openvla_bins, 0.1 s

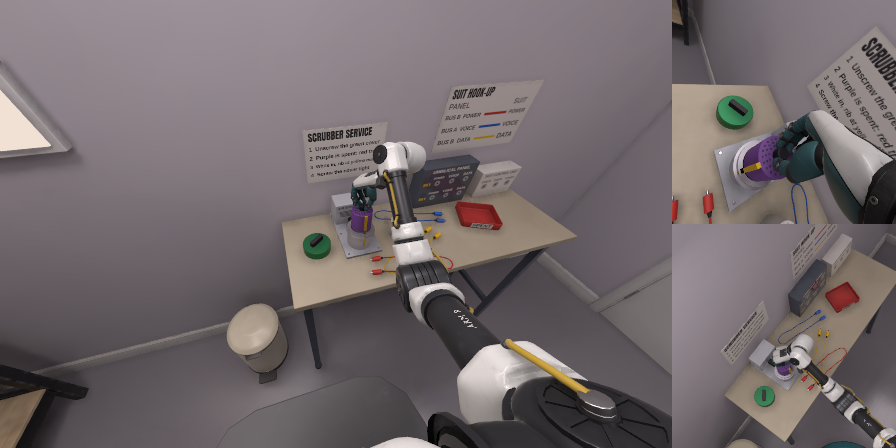R 88 -60 740, 1 72 70, -82 -39 41, 14, tips 15 32 124, 22 61 125, 4 62 126, -12 55 122, -28 57 109. Base. Camera 658, 0 -72 -70

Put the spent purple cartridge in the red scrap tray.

128 125 124 128 128 128 0 128 128 128 128 128 128 128 128 128 128 128 128 128 128 128 128 128 128
